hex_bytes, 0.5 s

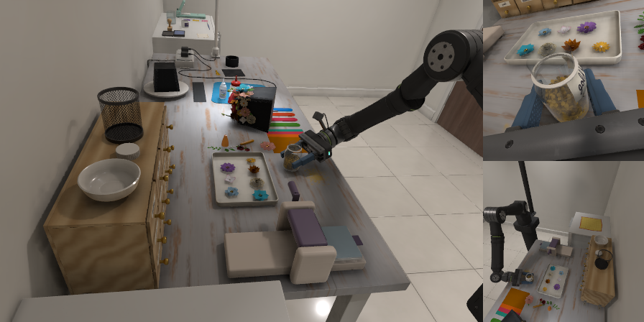R 195 543 809, -84 31 -44, -46 0 89, 53. Camera 579, 4 57 82, 100 -8 0

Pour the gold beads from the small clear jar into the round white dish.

9787FF7878008008009B2
